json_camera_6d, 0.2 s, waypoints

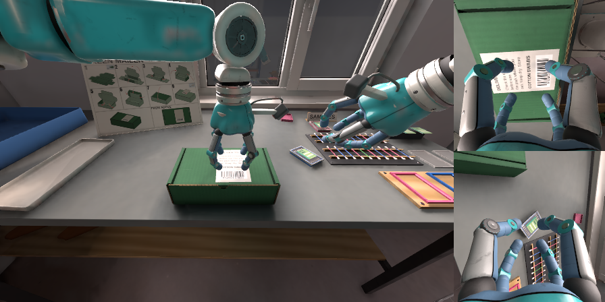R 225 -39 317, -26 29 92, 75 -54 39, 34, tips 0 -24 123, 24 0 123, 0 24 123, -24 0 124. L 11 14 339, 0 82 57, 68 42 -60, 62, tips 0 38 123, 37 0 123, 0 -38 124, -38 0 123. Base. Head 0 35. Camera 1042, 0 -82 -57
{"right": {"position": [0.225, -0.039, 0.317], "rotation": [-0.612, -0.787, 0.076, 0.746, -0.542, 0.388], "gripper": 0.034, "thumb": [0.000, -0.024, 0.123], "index": [0.024, 0.000, 0.123], "middle": [0.000, 0.024, 0.123], "ring": [-0.024, 0.000, 0.124]}, "left": {"position": [0.011, 0.014, 0.339], "rotation": [0.732, -0.391, 0.558, 0.681, 0.418, -0.601], "gripper": 0.062, "thumb": [0.000, 0.038, 0.123], "index": [0.037, 0.000, 0.123], "middle": [0.000, -0.038, 0.124], "ring": [-0.038, 0.000, 0.123]}, "base": [0.000, 0.000, 0.000], "head": [0.001, 0.611]}

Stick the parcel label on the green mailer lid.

{"right": {"position": [0.225, -0.039, 0.317], "rotation": [-0.612, -0.787, 0.077, 0.746, -0.542, 0.388], "gripper": 0.034, "thumb": [0.000, -0.024, 0.124], "index": [0.024, 0.000, 0.123], "middle": [0.000, 0.023, 0.123], "ring": [-0.025, 0.000, 0.124]}, "left": {"position": [0.011, 0.027, 0.339], "rotation": [0.731, -0.389, 0.560, 0.682, 0.417, -0.600], "gripper": 0.062, "thumb": [0.000, 0.039, 0.123], "index": [0.037, 0.000, 0.123], "middle": [0.000, -0.037, 0.124], "ring": [-0.038, 0.000, 0.123]}, "base": [0.001, 0.000, 0.000], "head": [0.000, 0.611]}
